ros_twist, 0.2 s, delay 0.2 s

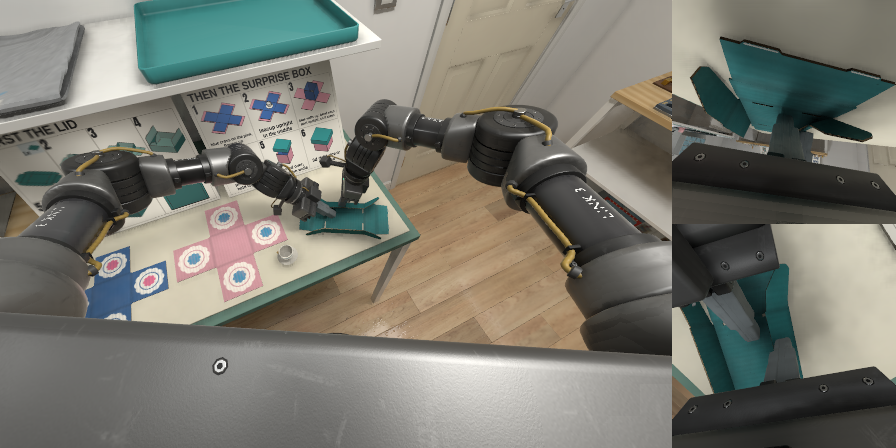R 562 11 31, 1 24 -97, 100 1 1, 0. L 523 43 23, 1 -72 -70, 100 1 1, 0. Base. Head 3 59. Camera 112 3 636, 52 3 -85, 6 -100 0

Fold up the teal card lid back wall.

right_twist: {linear: {x: 0.020, y: -0.004, z: 0.077}, angular: {x: 0.00, y: 0.00, z: 0.00}}
right_gripper: {position: 0.000}
left_twist: {linear: {x: 0.000, y: 0.000, z: 0.000}, angular: {x: 0.00, y: 0.00, z: 0.00}}
left_gripper: {position: 0.000}
cmd_vel: {linear: {x: 0.000, y: 0.000}, angular: {z: 0.00}}
head: {pan: 0.00, tilt: 0.00}
